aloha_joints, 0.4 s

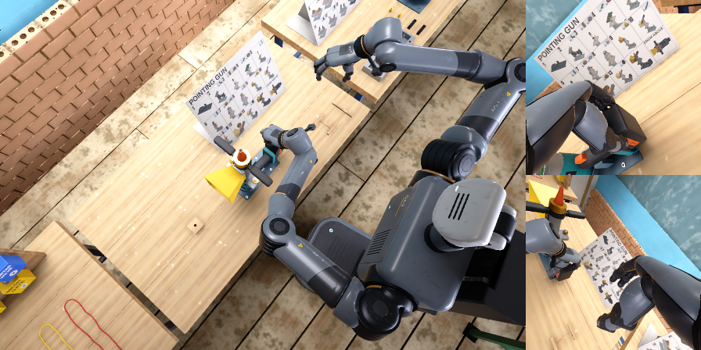R joints 128 127 -119 132 96 -59 9, 471 -370 396, 0 0 -100, 94 34 0, 66, tips 17 6 124, 27 88 125, 6 89 124, -13 40 67. L joints 81 10 -98 78 43 -61 94, 565 -184 126, -1 1 -100, -98 19 2, 51, tips 17 -11 124, 26 -79 125, 6 -79 124, -14 -43 56. Torso joints 683. Base. Camera 353 270 1302, 15 -25 -96, -86 -51 0
[1.412, 0.168, -1.710, 1.353, 0.752, -1.069, 1.647, 0.54, 0.017, -0.011, 0.124, 0.026, -0.079, 0.125, 0.006, -0.079, 0.124, -0.014, -0.043, 0.056, 2.231, 2.219, -2.080, 2.311, 1.669, -1.030, 0.162, 0.69, 0.017, 0.006, 0.124, 0.027, 0.088, 0.125, 0.006, 0.089, 0.124, -0.013, 0.040, 0.067, 0.683, 0.000, 0.000, 0.000]

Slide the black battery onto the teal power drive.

[1.397, 0.155, -1.719, 1.332, 0.739, -1.058, 1.651, 0.38, 0.021, -0.052, 0.113, 0.026, -0.060, 0.121, 0.006, -0.057, 0.117, -0.013, -0.043, 0.056, 2.231, 2.221, -2.079, 2.313, 1.668, -1.031, 0.162, 0.69, 0.017, 0.005, 0.124, 0.027, 0.088, 0.125, 0.006, 0.088, 0.124, -0.013, 0.040, 0.067, 0.683, 0.000, 0.000, 0.000]
